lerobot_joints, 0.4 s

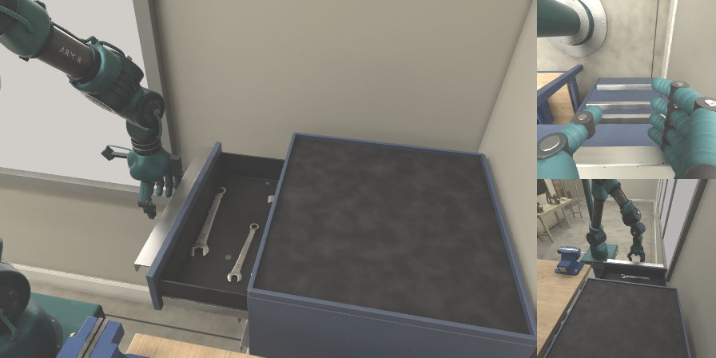R joints 24 14 131 0 35 -24, 377 -156 63, 0 0 -100, 100 1 0, 56, tips 0 -38 145, 35 35 147, 12 36 146, -12 35 147, -35 35 147. Camera -331 -555 746, 77 15 -63, 20 -98 1
{"j1.pos": 23.7, "j2.pos": 14.3, "j3.pos": 130.5, "j4.pos": -0.2, "j5.pos": 35.2, "j6.pos": -24.5, "grip.pos": 44, "thumb_x.pos": 0.0, "thumb_y.pos": -38.4, "thumb_z.pos": 144.6, "index_x.pos": 34.5, "index_y.pos": 35.3, "index_z.pos": 146.6, "middle_x.pos": 11.5, "middle_y.pos": 35.6, "middle_z.pos": 146.4, "ring_x.pos": -11.5, "ring_y.pos": 35.1, "ring_z.pos": 146.6, "little_x.pos": -34.5, "little_y.pos": 35.0, "little_z.pos": 146.5}

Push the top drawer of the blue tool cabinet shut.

{"j1.pos": 35.1, "j2.pos": 19.1, "j3.pos": 122.6, "j4.pos": 0.1, "j5.pos": 38.5, "j6.pos": -35.5, "grip.pos": 44, "thumb_x.pos": 0.0, "thumb_y.pos": -38.2, "thumb_z.pos": 144.8, "index_x.pos": 34.5, "index_y.pos": 35.2, "index_z.pos": 146.6, "middle_x.pos": 11.5, "middle_y.pos": 35.2, "middle_z.pos": 146.5, "ring_x.pos": -11.5, "ring_y.pos": 35.2, "ring_z.pos": 146.3, "little_x.pos": -34.5, "little_y.pos": 36.3, "little_z.pos": 146.5}
